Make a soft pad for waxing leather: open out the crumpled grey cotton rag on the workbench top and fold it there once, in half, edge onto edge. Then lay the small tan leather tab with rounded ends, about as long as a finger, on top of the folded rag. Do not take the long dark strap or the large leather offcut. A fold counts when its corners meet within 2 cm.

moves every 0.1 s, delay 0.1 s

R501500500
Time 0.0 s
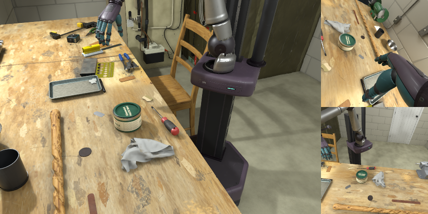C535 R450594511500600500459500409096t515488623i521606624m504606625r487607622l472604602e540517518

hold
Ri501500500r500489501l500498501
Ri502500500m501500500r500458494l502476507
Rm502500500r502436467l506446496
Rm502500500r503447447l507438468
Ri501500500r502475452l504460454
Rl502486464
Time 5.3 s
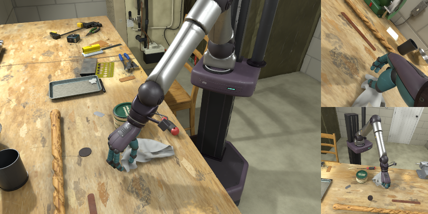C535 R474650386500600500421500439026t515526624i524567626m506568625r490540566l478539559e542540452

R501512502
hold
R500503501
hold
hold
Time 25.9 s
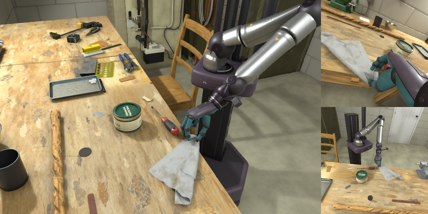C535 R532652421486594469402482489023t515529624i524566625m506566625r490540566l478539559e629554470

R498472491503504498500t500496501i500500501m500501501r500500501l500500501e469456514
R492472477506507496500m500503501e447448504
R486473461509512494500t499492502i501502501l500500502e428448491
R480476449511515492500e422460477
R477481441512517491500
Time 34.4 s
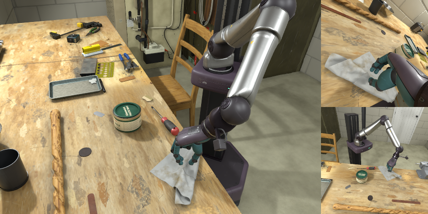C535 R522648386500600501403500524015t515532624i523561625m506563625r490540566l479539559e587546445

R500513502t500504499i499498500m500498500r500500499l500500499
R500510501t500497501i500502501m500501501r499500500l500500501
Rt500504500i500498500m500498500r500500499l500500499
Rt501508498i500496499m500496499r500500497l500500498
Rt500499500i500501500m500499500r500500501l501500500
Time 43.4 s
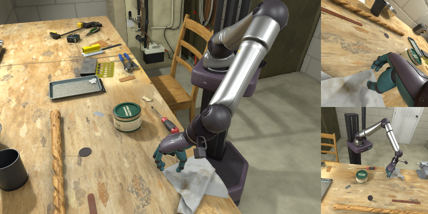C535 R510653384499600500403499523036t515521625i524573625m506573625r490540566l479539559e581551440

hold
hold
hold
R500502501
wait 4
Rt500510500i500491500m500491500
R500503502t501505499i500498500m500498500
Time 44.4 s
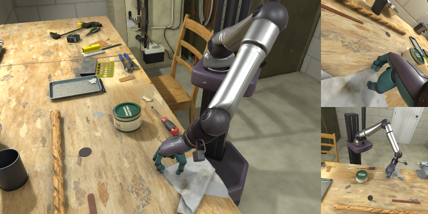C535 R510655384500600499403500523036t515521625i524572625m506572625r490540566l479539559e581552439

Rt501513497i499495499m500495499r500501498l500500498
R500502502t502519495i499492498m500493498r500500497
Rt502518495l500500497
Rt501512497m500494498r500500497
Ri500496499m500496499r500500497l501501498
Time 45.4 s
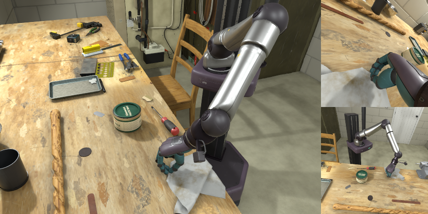C535 R510656384499600500403499523000t516545620i523558623m506558623r490540559l479540554e581553439

Rt500498501i500499500m500499500r500501498l500500498
Rt499496502i500501501m500501501l500501498
Rt499494502r499501499l500501499
Rt499495502r499501500l500500501
Rt499495502i500502501m500501501r500501502
Rm500502501r500500503l501499503
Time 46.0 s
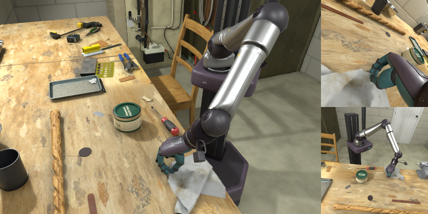C535 R510656384499600500403499523002t516541622i523557624m506558624r490542557l478541552e581553439

Rt500495502r500499504l501499503
Rl501499503
Rt500499500i501500500m500499500r500499503l500499503
R500502502t501505499i500497499m500496499r500500501l500500501
Rt501511496i499494498m499493497r500501498l500501498
Rt501511496i499494498r500500497
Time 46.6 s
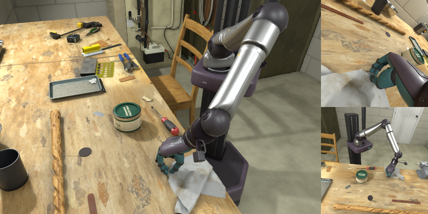C535 R510656384499600500403499523003t515540623i523558625m506559624r490541562l479539556e581553439

R500502502i499495498m500495498r500500497
R500503502t501507497r500501497l500501498
R500502501m500498500r500501497l500501498
R500502501l500501498
Rr500501498l500501498
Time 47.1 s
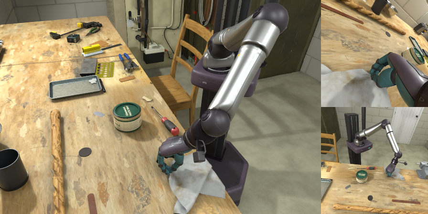C535 R510656384499600500403499523000t516547620i523554623m506553622r490542558l478541553e581553439

R500503501t501505498
hold
hold
R500494501m500498499
R499488502i500497500
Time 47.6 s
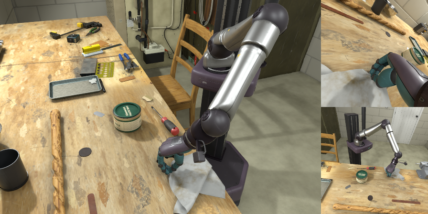C535 R510656384499600500403499523000t516547620i523554623m506553623r490543556l478542551e581553438

R497479504
R493473508t501506498
R489468512i499495498
R484467516t501506498i499495498m500498499
R479470520t499494504i500498501m501500503r500497510l501497509
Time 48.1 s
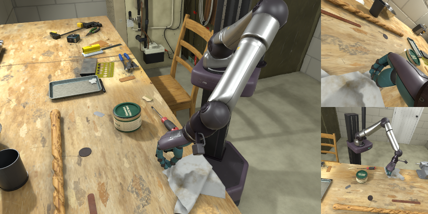C535 R508649386499600500403499523000t516547621i523555624m506553622r490543556l478542551e581549441

R482479517t499495504
Rm500499502
R494495506t500499501
Rt501507497i499495498m499496498r500501499l500500499
Rt501514494i499492497m499493496r500500497l500500497
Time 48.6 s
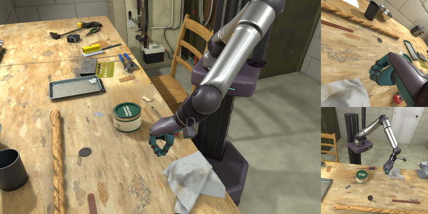C535 R503642391499600500403499523000t515542625i523554625m506553625r490540566l479539560e578543445

Rt501515493i498492497m500492496l501500497
Rt500505498i499497499m500497499r500500497l501501497
Rt500501500i499499500m500499500r500500497l501501498
Rt500501500i500499500m499500500l500500498
Rt500494501i501505501m500506501r500500501l501500500
Rt500485501i501512501m501515501r500500503l500500502
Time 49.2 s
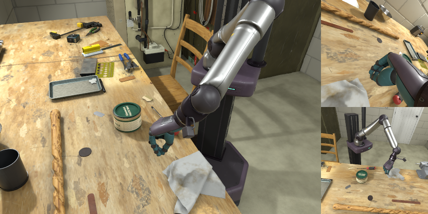C535 R503642391499600500403499523000t515544624i523553626m506551625r490540561l479540555e578543446

Rt500482501i501514501r500500504l500500503
Rt500483500i499513499m500514500r500501503l500500503
Ri499508499r500500502l500500502
Rr500500502
Rm500502500l500499501
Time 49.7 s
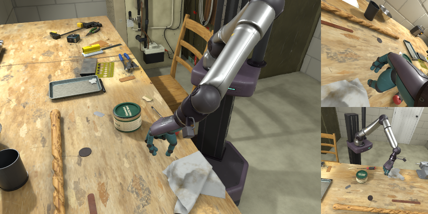C535 R503642391499600500403499523030t515524624i524569625m506569626r490540565l479540558e578543446

Ri500501500
hold
R502500500
R508503495
R514505491
R519507487500501500500
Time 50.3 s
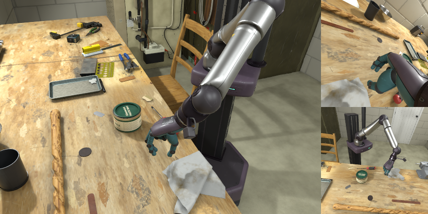C535 R504642390499600500403499523034t515522624i523571625m506571626r490540566l479539560e579543445

R520508486
R520510486
R518514488
R513519491
R509522495
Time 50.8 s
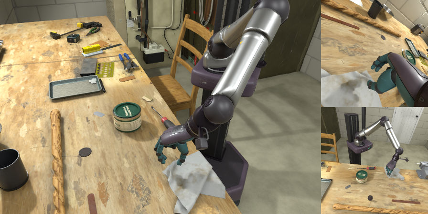C535 R511646385499600500403499524034t515522624i523571625m506571626r490540566l479539560e582547443

R504522498
R502519500
R500517501
R500514501
hold
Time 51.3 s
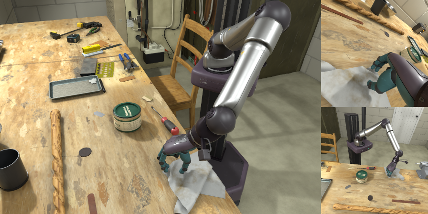C535 R513654384499600500403499524034t515522624i523571625m506571626r490540566l479539560e583552440

hold
hold
Rt500502500i500498500m500497500
Rt500510500i500495500m500495500
hold
Rt500505500i500495500m500495500
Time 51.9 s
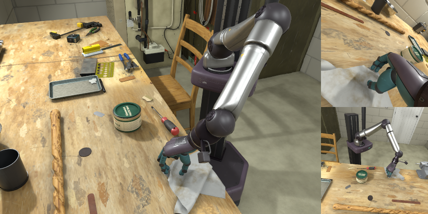C535 R513655384499600500403499524030t515524624i523569625m506569625r490540566l479539560e583553439

Rt500504500i500495500m500495500
Ri500495500m500495500
Rt501505498i500498499m500499499r500500499
Rt501513496i499495498m500496498r500500497l500501498
Rt502517495i499493498m500494497l501500497
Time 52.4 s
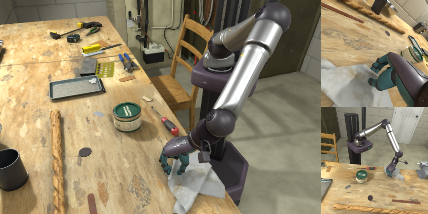C535 R513655384499600500403499524016t515531624i523562625m506562625r490540566l479539560e583553439

Rt501514496m500493498r500500497
R500499501r500500497l501500497
Rt500504499m500498500
Rt500501500i500499500m500499500r500500497l500500498
Rt499498501m500500501r499500497l500500498
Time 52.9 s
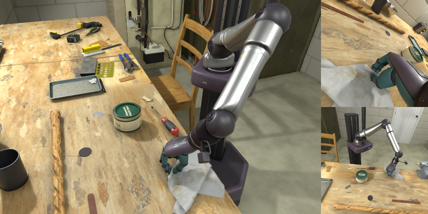C535 R513656384499600500403499524000t516544621i523557624m506557623r491540562l479539555e583553439

Rt499496502i500500501m500501501l500500498
Rt499496502i500501501r499501498l500501499
Rt500496502r500502500
Rt500498501r500502501l500501501
Ri501501500r500501503l500500502
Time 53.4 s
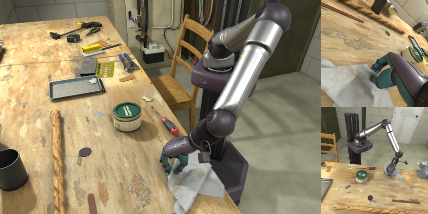C535 R513656384499600500403499524003t515539623i523557625m506558624r490540559l479540553e583553439

Rt500499500r500500503l500500503
Rt500501500i501500500m500499500r500499503
Rt500506498i500497499m500497499r500500501
Rt501512496i499494499m500494498r500500498l501500499
R499499501t501513495i499494498m500494498l501501498
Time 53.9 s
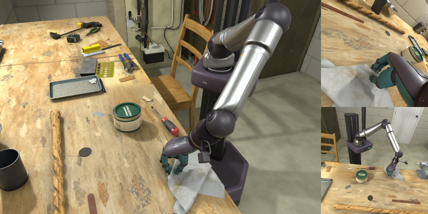C535 R513656384499600500403499524002t515540623i524557624m506557624r490541562l478540556e583553439

Ri499495498r500500497
Rt501511496i499495498m499495498r500500497l500500498
Rl500500498
Rr500501497
Ri499494498m500495498l500501498
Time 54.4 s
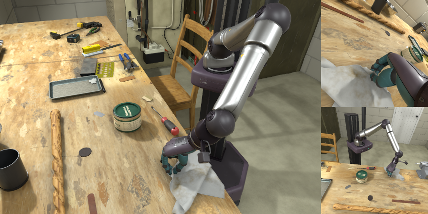C535 R513656384499600500403499524000t516544622i523555624m506555624r490541559l479541553e583553439

hold
Rr499501499
Rl500500499
Rt501511496
Rr500501499
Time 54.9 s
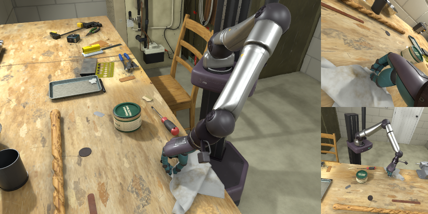C535 R513655384499600500403499524000t516544622i524555624m506554624r490542556l478542551e583553439

hold
Ri498493498m500495498
hold
R500498502
R500492502t501512495m500494497
R499485502
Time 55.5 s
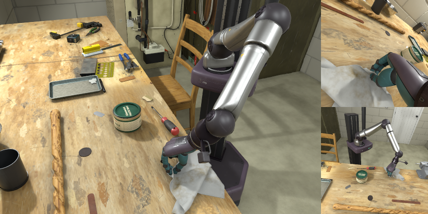C535 R513655384499600500403499524000t516544623i523555625m506554624r490543556l478542551e583553439

R495477505i499493497
R491473508
R486469512
R482468516
R477471520
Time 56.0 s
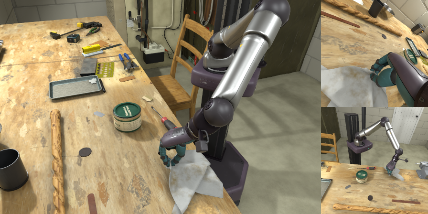C535 R510647386499600500403499524000t516544623i524555625m506554624r490543556l478542551e582548442

R472478524
R467488526
R465498527
R464508525
R463515521
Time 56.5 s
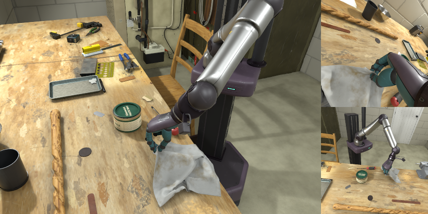C535 R499641394499600500403499524000t516544623i524555625m506554624r490543556l478542551e578542446

R464520517
R465523513
R468524510
R473521508
R481515505
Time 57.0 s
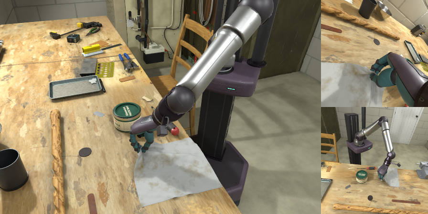C535 R486649399499600500403499524000t516544623i524555625m506554624r490543556l478542551e570545443

hold
hold
hold
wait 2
R500499502500500501500
R501499501502500507500
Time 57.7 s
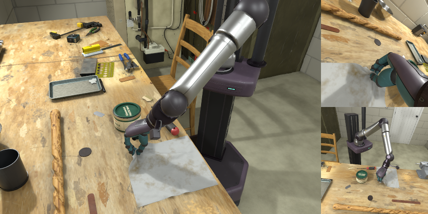C535 R482652400499600500403499524000t516544623i524555625m506554624r490543556l478542551e567548440

R502498501504501514500
R503497500506501520500
R503496500507500524500
R503496500507500525500
R502497499506500525500
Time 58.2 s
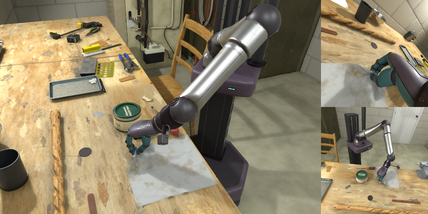C535 R482651400483598505405482524000t516544623i524555625m506554624r490543556l478542551e578555437

R501499499505500522500
R499502499504500518500
R497507499503500512500
R495511500
R495509500
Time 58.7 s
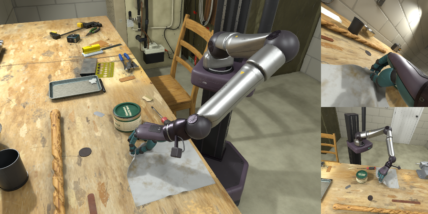C535 R482651400457590511413455522000t516544623i524555625m506554624r490543556l478542551e593572432

hold
hold
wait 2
Rt501509496i499495498m499496498r500500501l500500501
Rt500498499i500503500m500504500r500500503l501499503
Rt499485501i500512501m500513501r500498507l501498507
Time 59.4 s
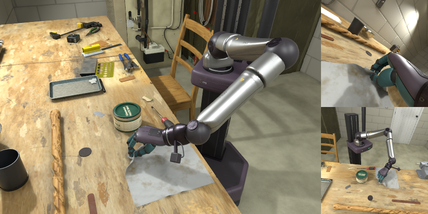C535 R480653399455588512414453522000t516543623i524555625m506554624r490543556l478542551e593576431

Rt499480502i500515501m500516502r500497508l501498505
Rt499482502i500513501m500513501r500498506
Ri500506500r500499503l500500502
Rm500502500r500500502
Rt500496500
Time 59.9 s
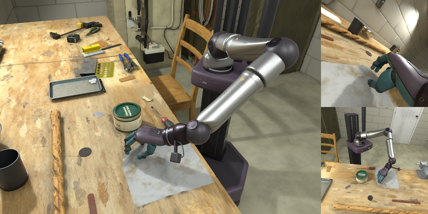C535 R480653399454588512414453522029t515526624i524570626m506570625r490540564l478539557e593576431

Rl500500502
Rt500495501
Rl501500501
Rt500495501
hold
Rt500494501
R498496502
R494488503
R491481504500498499500t501494501
R488478505501494498500t500498500
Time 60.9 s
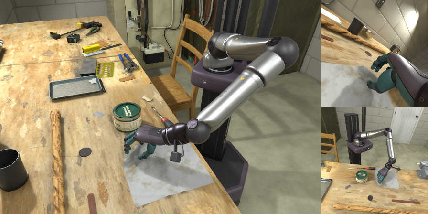C535 R480652399455588512414453522034t515521625i524570625m506571625r490540566l479539560e592575431

R488481505502486496500t500503500
R488485505504475493500t500504499
R490489504505466490500
R491492505506461488500
R492494505507458487500
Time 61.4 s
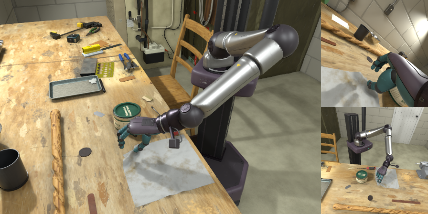C535 R476646400458591506409458502033t515523624i524570625m506571625r490540566l479539560e590565434

R492496504507457487500
R491496504507457486500
R491496504507457486500e420441539
R490495503506458487500
R491494502505460488500
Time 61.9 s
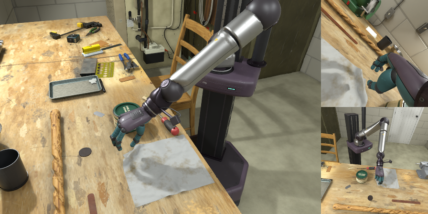C535 R473645401474597497417477449032t515523624i524570625m506571625r490540566l479539560e572546442

R491492501505462489500e423470547
R491492501505462489500e439487532
R491494502506460488500
R492499504507459488500
R493502505506457490500
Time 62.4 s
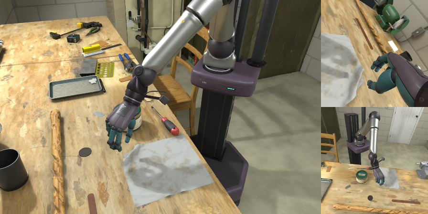C535 R470643401491599496452492413032t515523624i524570625m506571625r490540566l479539560e545535457

R494506505505457493500
R496508504502456496500
R497510503501455498500
R499511502499457499500
R499508502499468500500
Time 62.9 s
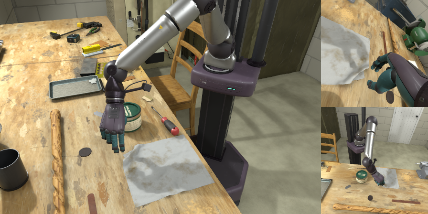C535 R469645402500600500506500400032t515523624i524570625m506571625r490540566l479539560e530543456

hold
hold
hold
R500500500500499500500
R500500500
